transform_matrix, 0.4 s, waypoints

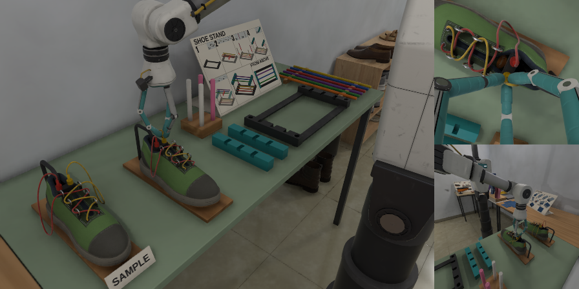R 582 -57 946, 0 0 -100, 98 -18 0, 4, tips 0 -9 199, 8 4 199, -6 4 198. Camera -10 487 1419, 51 -67 -54, -80 -61 1
matrix: 0.176 0.984 0.001 0.582 0.984 -0.176 0.000 -0.057 0.000 0.001 -1.000 0.946; gripper: 0.004; thumb: 0.000 -0.009 0.199; index: 0.008 0.004 0.199; middle: -0.006 0.004 0.198

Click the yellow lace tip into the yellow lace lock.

matrix: 0.176 0.984 0.001 0.582 0.984 -0.176 0.000 -0.057 0.001 0.001 -1.000 0.946; gripper: 0.000; thumb: 0.000 -0.002 0.199; index: -0.005 -0.003 0.194; middle: 0.002 -0.001 0.196
